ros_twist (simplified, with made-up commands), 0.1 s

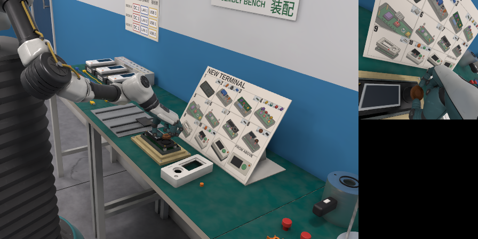R 315 -542 61, 0 0 -100, 63 -77 0, 16, tips 17 25 107, 17 67 108, 6 45 63, -10 43 56, -22 42 51. Base. Camera -566 -1193 625, 75 52 -41, 58 -81 5

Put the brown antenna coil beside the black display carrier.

twist: {linear: {x: 0.000, y: 0.002, z: -0.009}, angular: {x: 0.00, y: 0.00, z: 0.00}}
gripper: {position: 0.001}
thumb: {thumb_x: 0.000, thumb_y: 0.000, thumb_z: 0.000}
index: {index_x: 0.000, index_y: 0.000, index_z: 0.000}
middle: {middle_x: 0.000, middle_y: 0.000, middle_z: 0.000}
ring: {ring_x: 0.000, ring_y: 0.000, ring_z: 0.000}
little: {little_x: 0.000, little_y: 0.000, little_z: 0.000}
cmd_vel: {linear: {x: 0.000, y: 0.000}, angular: {z: 0.00}}
